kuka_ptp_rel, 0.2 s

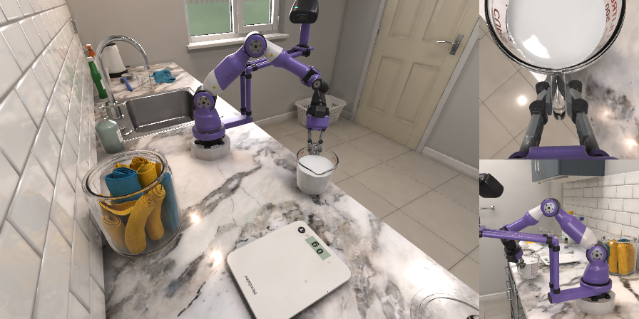R joints -62 40 86 53 47 58, 300 230 80, 43 -35 -83, -62 -78 0, 8. Camera 742 -251 498, -73 37 -58, 47 88 -3

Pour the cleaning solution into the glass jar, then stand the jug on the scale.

PTP_REL {A1 -0.16, A2 -0.83, A3 -0.72, A4 1.44, A5 0.98, A6 -1.77}
GRIP(0.0)
